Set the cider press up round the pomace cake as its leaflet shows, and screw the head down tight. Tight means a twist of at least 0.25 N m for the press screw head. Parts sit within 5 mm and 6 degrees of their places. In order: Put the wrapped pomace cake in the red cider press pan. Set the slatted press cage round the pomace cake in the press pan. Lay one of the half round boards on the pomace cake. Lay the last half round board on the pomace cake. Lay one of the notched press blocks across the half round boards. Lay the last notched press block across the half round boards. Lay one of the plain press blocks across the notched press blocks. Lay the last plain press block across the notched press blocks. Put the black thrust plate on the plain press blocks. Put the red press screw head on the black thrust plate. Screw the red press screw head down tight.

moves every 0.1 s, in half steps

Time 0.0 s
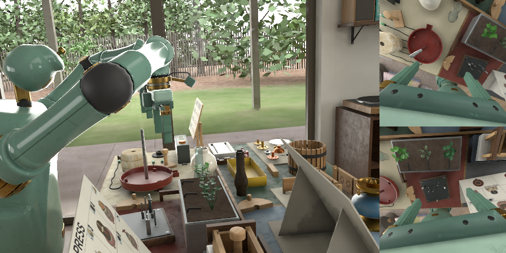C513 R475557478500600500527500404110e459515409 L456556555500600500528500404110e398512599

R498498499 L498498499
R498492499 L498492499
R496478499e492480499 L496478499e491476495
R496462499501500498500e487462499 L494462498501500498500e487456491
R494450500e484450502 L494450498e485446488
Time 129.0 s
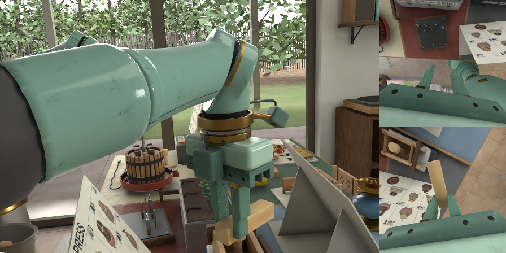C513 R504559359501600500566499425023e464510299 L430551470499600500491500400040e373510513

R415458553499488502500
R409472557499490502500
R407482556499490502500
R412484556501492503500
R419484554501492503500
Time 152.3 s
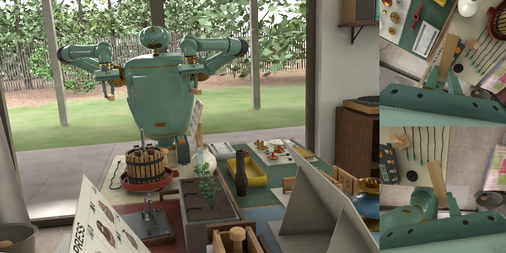C513 R395551672499600500407499464023e335498712 L495551666501600500407501463023e558504702

B484456500
B485460500
B487466500
B489471500
B491476500
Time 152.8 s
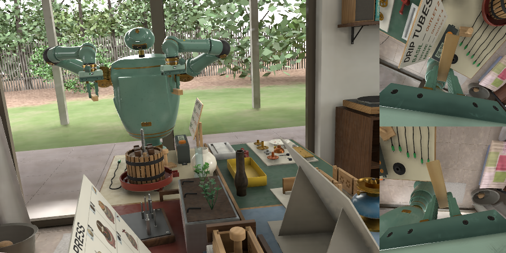C513 R374551680500600499407499464023e315498721 L475551675501600500407501463023e538504710

B494482500
B496489500
B498495500
B500497503
B500494508
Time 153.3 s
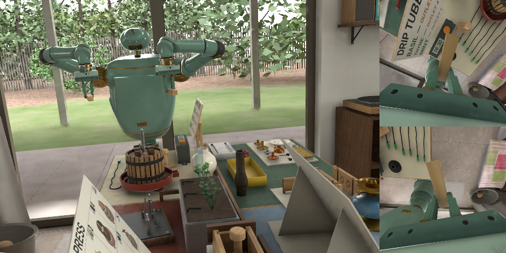C513 R369551682499600500407499463023e309498723 L470551677501600500407501463023e532504713

B500489514
B500484520
B500479525
B501475530
B501471536
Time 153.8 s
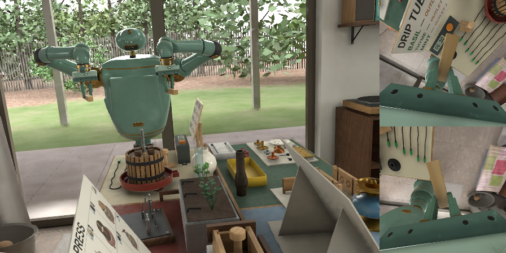C513 R368551678499600499410499456023e305498714 L469551681501600500411501455023e528504722

B501467541
B501462546
B501458551
B501456554
B502453558
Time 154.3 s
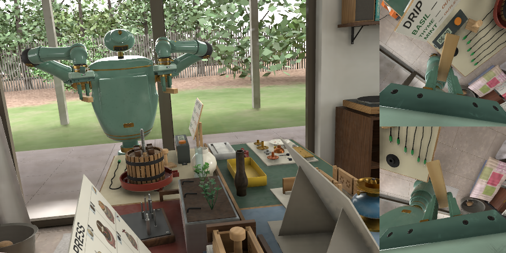C513 R367551669499600499420499440023e299498693 L465551691501600500420501440023e516504742

B502449562
B502446565
B503444568
B503443570
B503441572
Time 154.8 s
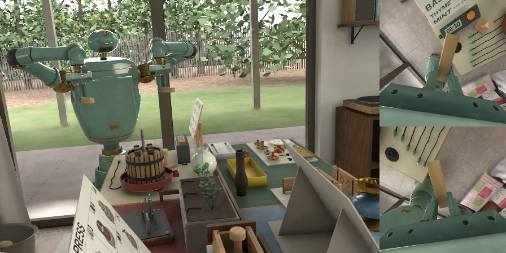C513 R368551657500600499437499422023e296498662 L458551702501600500438501421023e495504764

B503440574
B503440574
B503439575
B503438575
B503438575
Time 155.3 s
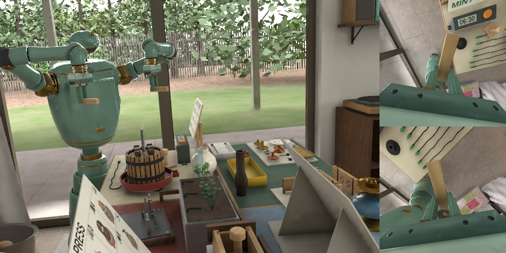C513 R373551643500600499462499407023e302498628 L446551713501600500463501407023e464504783

B503440573
B503440573
B503442571
B503443569
B503446566
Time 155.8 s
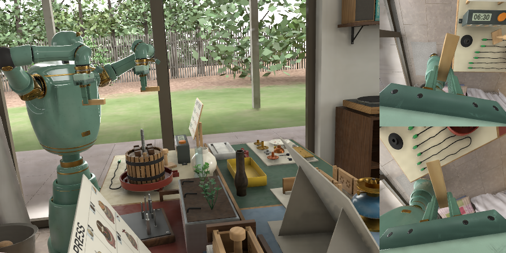C513 R380551633500600499486499401023e317498598 L434551719501600501487501401023e430504791

B502448563
B502451560
B502454557
B501457552
B501460548
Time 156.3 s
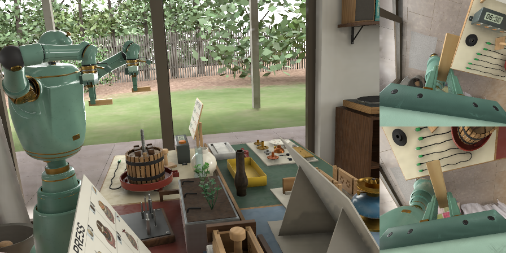C513 R390551625500600499512499401023e335498578 L421551721500600501513501401023e402504791

B501464544
B501469538
B501473533
B500477528
B500482523
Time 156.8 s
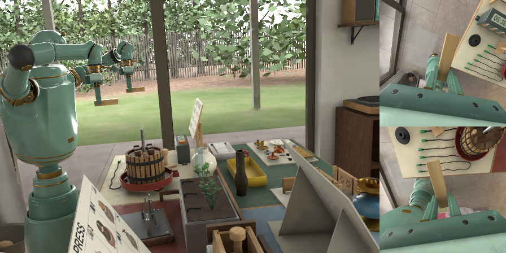C513 R396551622500600499526499403023e349498567 L413551721500600501526501404023e385504788

B500486517
B500490511
B500495505
B501498501
B504495499
